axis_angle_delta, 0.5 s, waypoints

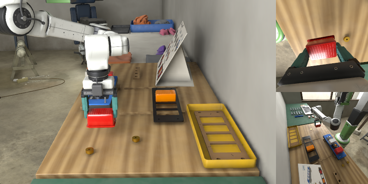R 609 -8 100, 0 0 -100, 98 18 0, 85. Base. Camera 937 -939 533, -20 92 -35, 98 20 -3

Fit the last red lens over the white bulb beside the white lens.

position: -3.2 8.6 5.9; rotation: 0.96 0.26 -0.01 2.4; gripper: 7.5
base: 0.0 0.0 0.0
